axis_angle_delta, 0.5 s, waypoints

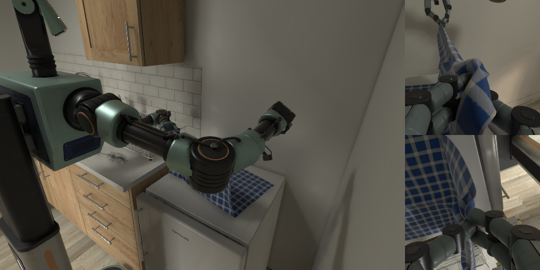R 402 -484 273, -9 53 -84, -95 21 23, 0, tips 0 -5 145, 12 4 148, -12 4 147. L 492 -112 241, -53 -84 -10, -85 52 8, 0, tips 0 1 144, 12 -6 148, -12 -5 147. Camera -232 -759 683, 76 50 -41, 56 -83 2

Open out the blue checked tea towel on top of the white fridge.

right position: 3.7 -0.8 -1.9; rotation: -0.89 -0.44 0.16 14.6; thumb: 0.0 2.3 -1.3; index: 0.0 -2.1 -1.2; middle: 0.0 -1.8 -1.0
left position: 3.8 -0.9 -2.5; rotation: 0.73 0.27 0.63 17.2; gripper: 0.0; thumb: 0.0 -2.1 -1.3; index: 0.0 2.0 -1.1; middle: 0.0 2.0 -1.0
